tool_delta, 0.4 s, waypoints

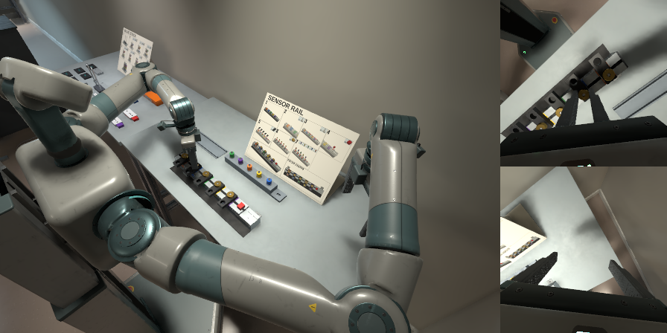R 276 570 395, 0 100 0, 7 0 -100, 128. L -239 736 745, 0 100 0, -21 0 98, 27. Base. Camera 814, -1 71 70, 100 1 0

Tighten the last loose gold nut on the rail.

R500500500500500500500 L499500501500500609491 B500500500
